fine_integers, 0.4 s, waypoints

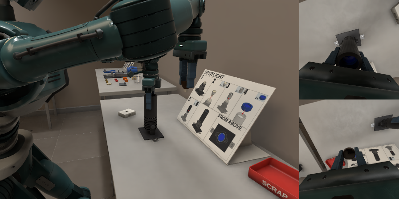R 504 -181 292, 0 0 -100, 0 100 0, 34. L 481 78 142, 0 0 -100, 51 86 0, 58. Base. Camera 209 -683 419, 32 90 -30, 94 -33 0
50400,-18094,29246,-12,-31410,-7,3371,48109,7769,14232,8337,30275,25,5765,0,0,0

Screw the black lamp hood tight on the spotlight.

50423,-18089,29221,-26,-31415,-14,2790,48113,7770,14228,9504,29929,26,4780,-4,3,0
